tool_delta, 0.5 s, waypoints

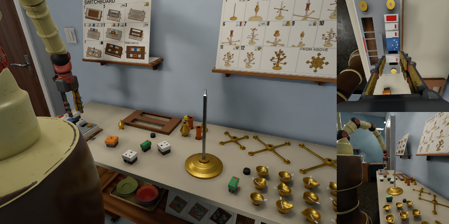R -506 480 1022, 0 100 0, 45 0 89, 44. Base. Camera 593, -2 45 89, 100 5 0

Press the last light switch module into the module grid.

R502501512500500500491 B500500500
